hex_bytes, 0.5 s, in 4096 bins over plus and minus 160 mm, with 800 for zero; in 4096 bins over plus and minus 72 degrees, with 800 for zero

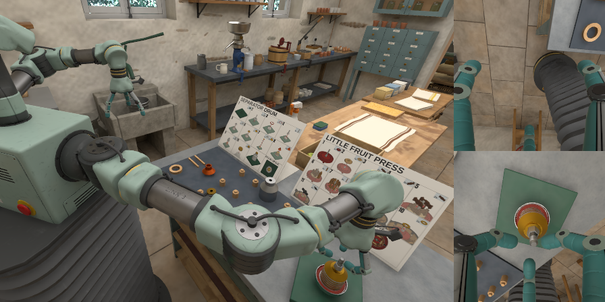R 314 546 343, 0 100 0, -63 0 -77, 36, tips 0 -26 132, 23 13 132, -22 13 132. L -431 425 950, 0 100 0, 96 0 -28, 142, tips 0 82 147, 71 -41 147, -71 -41 147. Base. Camera 1550, 2 55 83, 100 -4 0

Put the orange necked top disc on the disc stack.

27F6AD82C80A7FC7F2BBD8008008008008008007F980480D800800800800800800000800800800800800800800800800800800800
